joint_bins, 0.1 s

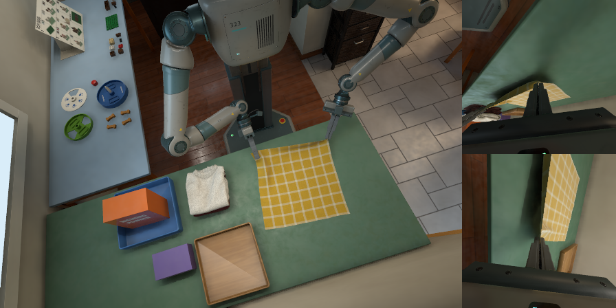R joints 40 27 -122 123 -24 -98 25, 372 -90 61, 74 9 -66, 67 0 75, 2. L joints 21 69 -90 122 -31 -31 -93, 372 275 61, 57 -41 -71, 54 84 -5, 2. Torso joints 896. Base. Camera 843 -139 1244, -40 -6 -91, 23 96 -16

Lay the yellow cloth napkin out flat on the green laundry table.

126 128 129 126 126 128 127 0 130 128 125 126 124 131 119 8 128 128 128 128
